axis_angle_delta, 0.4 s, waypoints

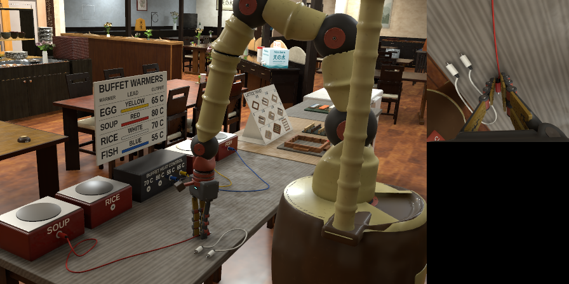R 427 74 20, 0 0 -100, 91 -42 0, 13. Base. Camera -246 1110 674, 51 -81 -28, -84 -54 4

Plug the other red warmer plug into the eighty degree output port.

position: 1.1 -1.0 3.7; rotation: -0.02 0.00 1.00 6.2; gripper: 0.0
base: 0.0 0.0 0.0
